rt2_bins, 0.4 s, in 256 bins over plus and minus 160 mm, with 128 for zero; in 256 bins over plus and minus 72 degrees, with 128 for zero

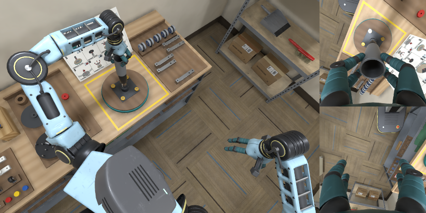R 377 -304 1188, 0 0 -100, 0 100 0, 112, tips 19 -66 131, 19 66 131, -19 66 131, -19 -66 131. L 485 358 1135, 0 0 -100, -18 98 0, 31, tips 19 23 130, 19 -24 130, -19 -26 131, -19 25 130. Base. Camera 118 -10 1861, 34 11 -93, 51 -86 9

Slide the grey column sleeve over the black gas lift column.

0 128 128 128 128 128 128 0 128 128 128 128 128 128 128 128 128 128 128 128 128 129 121 128 128 128 219 128 128 128 128 128 128 128 128 128 128 128 128 128 128 128
